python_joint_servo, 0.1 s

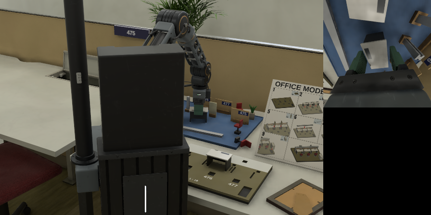R joints 41 48 92 0 40 65, 436 -329 63, 0 0 -100, 96 -28 0, 60. Torso joints 489. Base. Camera -1267 136 812, 91 -16 -39, -17 -99 0
arm.servo_j([0.720, 0.840, 1.606, 0.005, 0.699, 1.136])
arm.gripper.move(0.060)
torso.move(0.489)
base.move(0.000, 0.000, 0.000)

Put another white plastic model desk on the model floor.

arm.servo_j([0.719, 0.841, 1.605, 0.005, 0.698, 1.136])
arm.gripper.move(0.020)
